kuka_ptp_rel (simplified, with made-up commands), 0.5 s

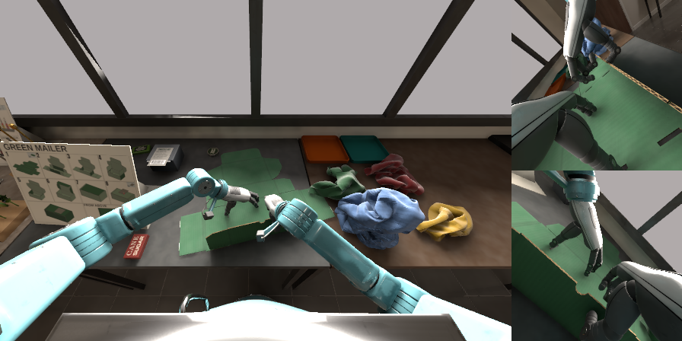R joints 17 17 -48 117 -1 -84 39, 386 -54 900, 0 0 -100, 97 23 0, 27, tips 15 18 106, 16 76 107, 6 44 74. L joints 43 29 -63 90 63 -52 -26, 439 54 866, 1 -1 -100, -32 95 -2, 96, tips 15 13 123, 21 -105 124, 4 -107 125. Torso joints 399. Base. Head 0 49. Camera 117 0 1453, 66 0 -75, 0 -100 0

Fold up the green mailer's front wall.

R: PTP_REL {A1 1.02, A2 -0.92, A3 0.26, A4 -5.75, A5 0.39, A6 4.44, A7 -0.38}
R: GRIP(26.5)
L: PTP_REL {A1 0.02, A2 -0.03, A3 -0.01, A4 0.03, A5 -0.06, A6 -0.03, A7 0.07}
L: SET_thumb({thumb_x -0.2, thumb_y -1.2, thumb_z -0.3})
